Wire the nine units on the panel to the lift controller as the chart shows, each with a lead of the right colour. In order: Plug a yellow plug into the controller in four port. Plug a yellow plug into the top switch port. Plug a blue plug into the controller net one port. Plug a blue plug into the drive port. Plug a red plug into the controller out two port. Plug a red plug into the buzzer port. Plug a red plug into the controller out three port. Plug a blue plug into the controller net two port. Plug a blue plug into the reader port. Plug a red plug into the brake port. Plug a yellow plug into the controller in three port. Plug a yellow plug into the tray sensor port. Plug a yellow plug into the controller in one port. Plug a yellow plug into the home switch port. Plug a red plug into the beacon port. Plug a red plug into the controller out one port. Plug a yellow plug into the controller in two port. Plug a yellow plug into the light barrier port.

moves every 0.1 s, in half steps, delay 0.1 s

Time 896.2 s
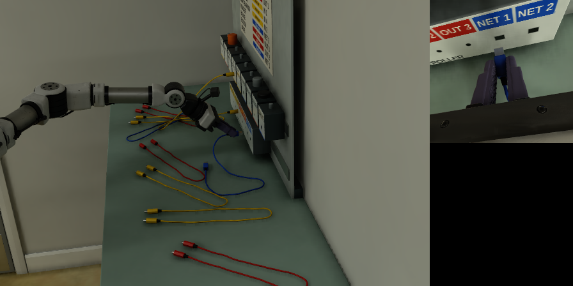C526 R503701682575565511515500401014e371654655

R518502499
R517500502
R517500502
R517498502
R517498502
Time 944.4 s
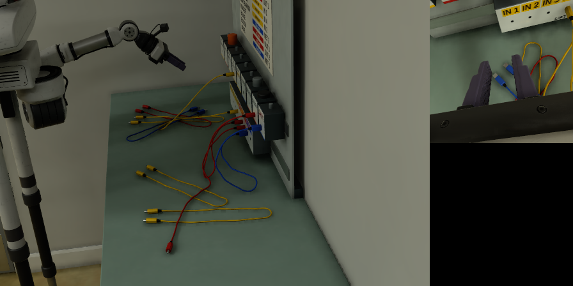C526 R460670765576564511514500401028e332653731

hold
R506502499500486500500
R510508497500468500500
R517524493500450500500e507466501
R518542492500440500500e525476507
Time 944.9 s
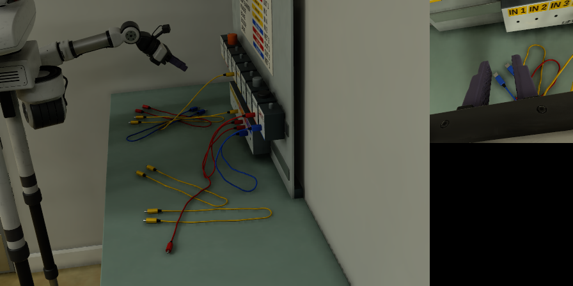C526 R462672764572565525533500406028e332648730

R522572490500432500500e547500517
R524602489500428500500
R522620490501436497500
R517622493502454499500
R507598496500474500500
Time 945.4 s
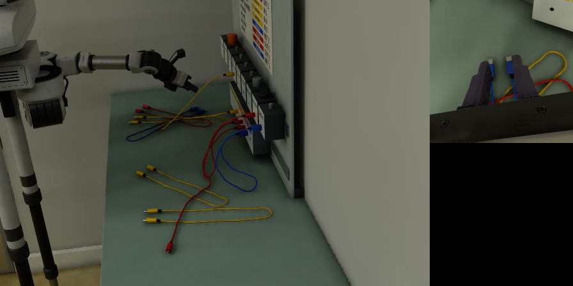C526 R467697762550564559576500436028e348657736

R501560497500488500500
R500528500e507514501
Re503500501
R500502500
hold
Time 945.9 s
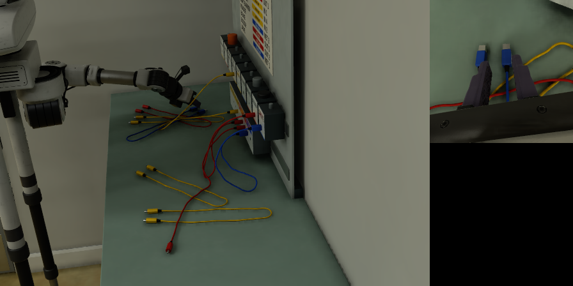C526 R468705761546564561580500440028e351661736

hold
hold
R510508510500510500500
R520518519500516500500
R524528523500518500500
R526532518500516500500
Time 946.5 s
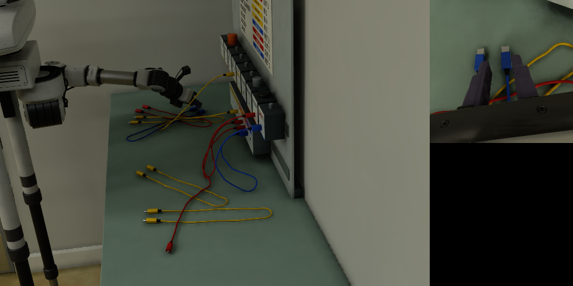C526 R471709764551564557574500433028e351663736

R519532513500512500500
R511530508
R505524504
R501518502
R500510500
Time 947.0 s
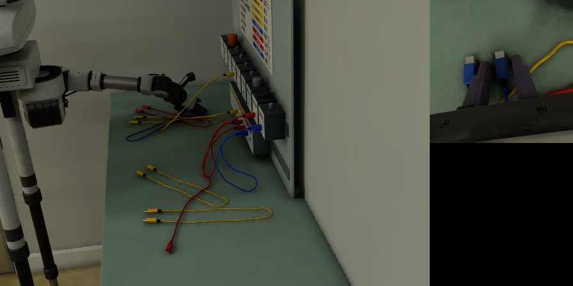C526 R474715767554564554571500429028e352666736

R500506500500500500472
hold
hold
hold
hold
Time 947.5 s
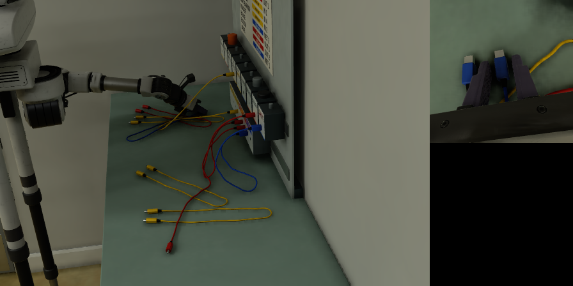C526 R474715766555564554570500429017e352667736

hold
hold
hold
R496492500e501484502
R492472498
R487436493
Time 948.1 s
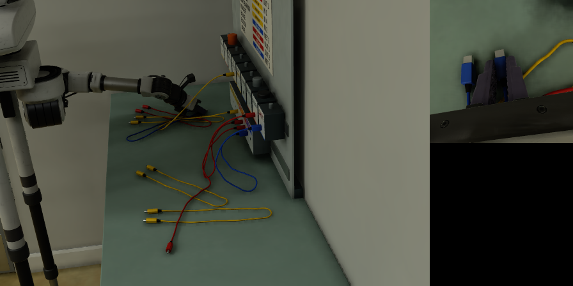C526 R473714766554564554571500429014e351664736

R482406489
R479382482
R478368478e475412493
R483374473500502500500
R488390466500504500500
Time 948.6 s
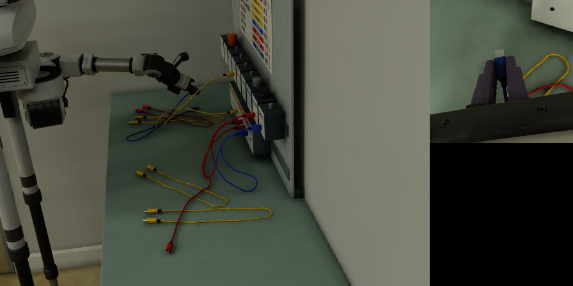C526 R468687762554564554571500429014e346647735

R497426446500508500500
R508456424500514500500
R516486397500520500500e506484499
R521502378500526500500e513492502
R526510362500528500500e526496506
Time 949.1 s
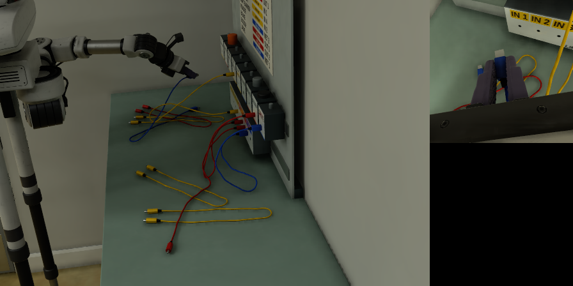C526 R470674740562564546560500420014e346640734

R530510353500530500500e542498509
R529514351498530501500e552500510
R526518355498530501500e560504510
R527524356500530500500e571504508
R530526357500530500500e585506505
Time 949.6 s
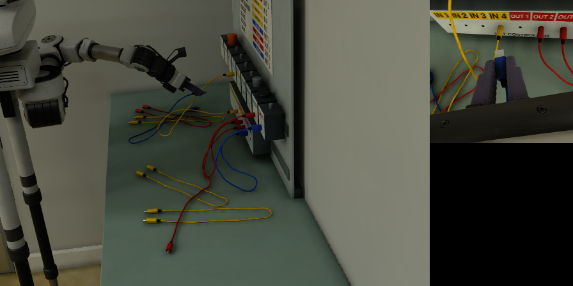C526 R477677706571564530540500408014e360640736

R531526359500530500500e593508503
R529526369499528498500e596508494
R536530397499522498500
R545540429500516500500
R557548463498510501500
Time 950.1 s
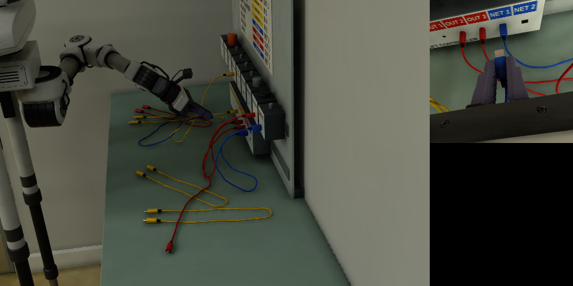C526 R487686674576564513517500401014e384643735

R563556485
R564558500
R560552505
R547538506e530520492
R530522504
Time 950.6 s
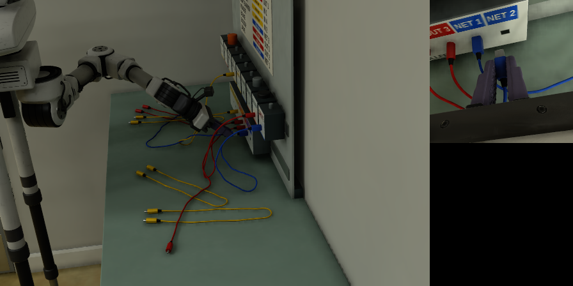C526 R502699672576564511514499401014e396652732

R514508501502500499500
R504502500
hold
hold
hold
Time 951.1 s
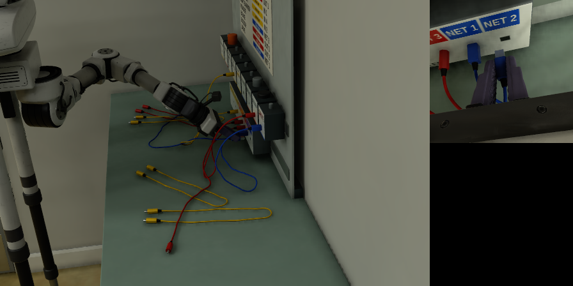C526 R504700673576564511514500401014e398652732

R507502492
R515506482
R516506484
R515502494
R514500501
R515500503
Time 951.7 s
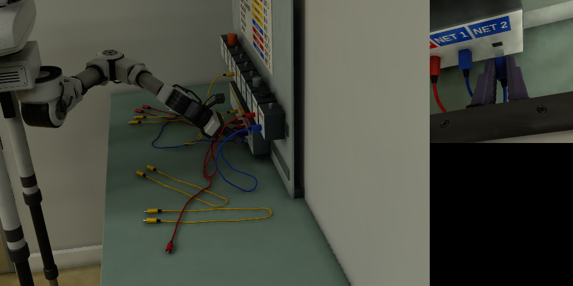C526 R507701670576564511514500401014e402654730

R515502503
R515502503
R515502503
R520504503
R527504503
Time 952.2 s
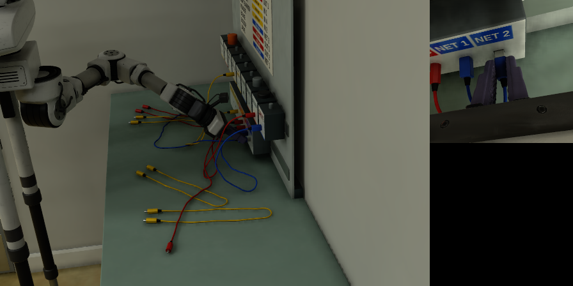C526 R509701671576564511514500401014e404654729

R524506502
hold
hold
R507504501
R502504499
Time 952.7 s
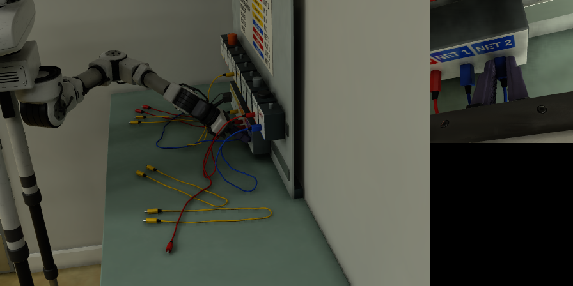C526 R512701671576564511515500401014e405654729

hold
R502504499
hold
hold
R502504499498500501515
R502504499498500501514
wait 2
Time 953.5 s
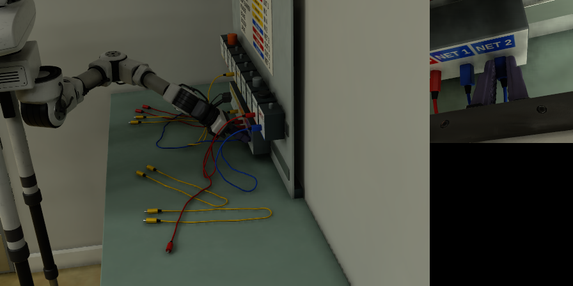C526 R512701671577563511515500401028e405655729

hold
hold
R493496499
R482486496e492480502
R461468492e481472506
R438448487e466464512
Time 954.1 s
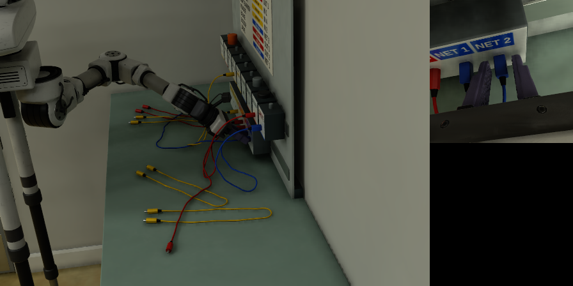C526 R508698670576564511515500401028e402651730

R421436487e455460514
R419434495e446456514
R432448513500496500500
R451468539500492500500
R462484567500486500500
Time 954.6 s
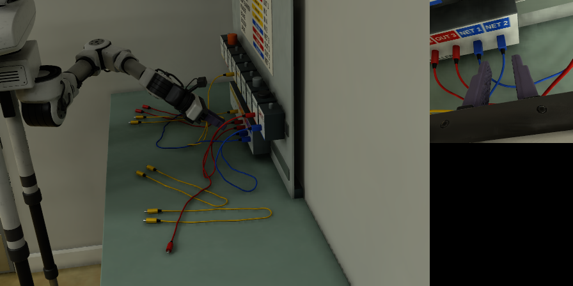C526 R491685670576563512516500401028e388643734

R463492597501482502500e414492514
R456496619501478502500e396498515
R451498633500474500500e384502510
R449500641500472500500e385504503
R451502645500472500500e396508494
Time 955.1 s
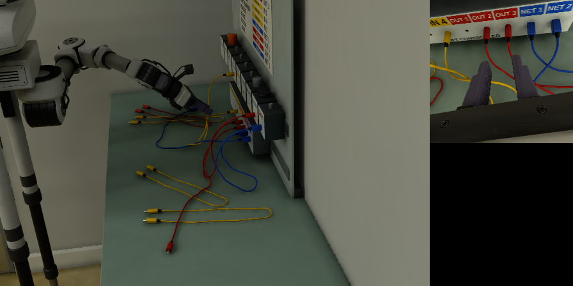C526 R479683701572564528536500407028e362643737

R452500644498472501500e407506490
R451500642498472501500e413502487
R451498642500472500500e425500485
R451498642501472502500
R455498636501474502500
